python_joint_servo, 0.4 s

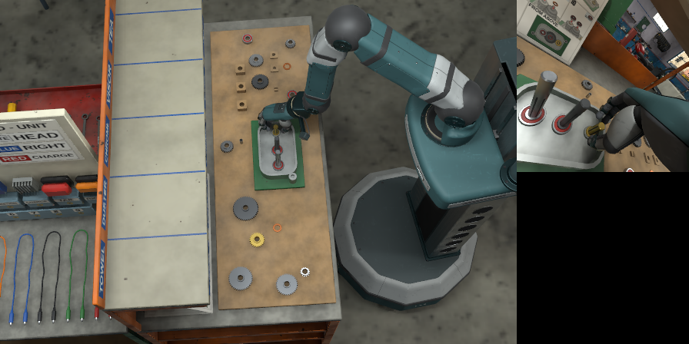R joints 28 50 127 -34 0, 466 -203 80, 0 0 -100, 88 -48 0, 32, tips 15 23 125, 24 70 125, 7 70 126. Torso joints 830. Camera 603 628 1827, -3 -37 -93, -98 19 -4
arm.servo_j([0.497, 0.880, 2.213, -0.596, 0.002])
arm.gripper.move(0.032)
arm.move_thumb(0.015, 0.023, 0.125)
arm.move_index(0.024, 0.070, 0.125)
arm.move_middle(0.007, 0.070, 0.126)
torso.move(0.830)

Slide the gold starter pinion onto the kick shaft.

arm.servo_j([0.475, 0.743, 2.272, -0.518, -0.001])
arm.gripper.move(0.054)
arm.move_thumb(0.015, 0.012, 0.125)
arm.move_index(0.024, 0.081, 0.126)
arm.move_middle(0.007, 0.081, 0.126)
